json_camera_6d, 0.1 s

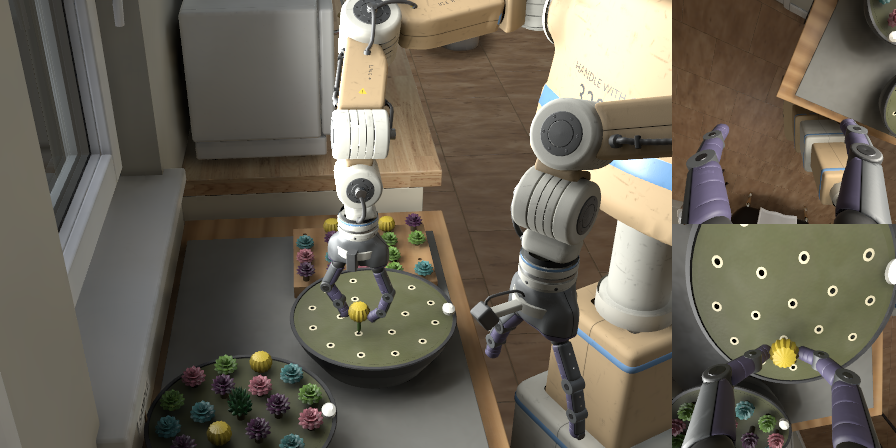R 35 136 1392, 2 85 53, 96 14 -26, 27, tips 0 -22 146, 0 22 146. L 221 180 1000, 2 85 53, -47 -46 76, 126, tips 0 75 146, 0 -74 147. Base. Camera 982, -2 -85 -53
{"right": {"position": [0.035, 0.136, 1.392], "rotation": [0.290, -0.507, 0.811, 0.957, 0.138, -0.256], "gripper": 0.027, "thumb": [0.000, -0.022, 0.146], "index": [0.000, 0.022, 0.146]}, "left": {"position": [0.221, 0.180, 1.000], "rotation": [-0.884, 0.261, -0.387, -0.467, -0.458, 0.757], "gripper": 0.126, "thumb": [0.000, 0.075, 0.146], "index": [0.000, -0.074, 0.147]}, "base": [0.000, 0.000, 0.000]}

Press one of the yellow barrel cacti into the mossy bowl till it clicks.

{"right": {"position": [0.035, 0.145, 1.397], "rotation": [0.291, -0.506, 0.812, 0.957, 0.141, -0.255], "gripper": 0.013, "thumb": [0.000, 0.000, 0.137], "index": [0.000, -0.009, 0.132]}, "left": {"position": [0.221, 0.180, 1.000], "rotation": [-0.884, 0.261, -0.387, -0.467, -0.457, 0.757], "gripper": 0.126, "thumb": [0.000, 0.075, 0.146], "index": [0.000, -0.074, 0.147]}, "base": [0.000, 0.000, 0.000]}
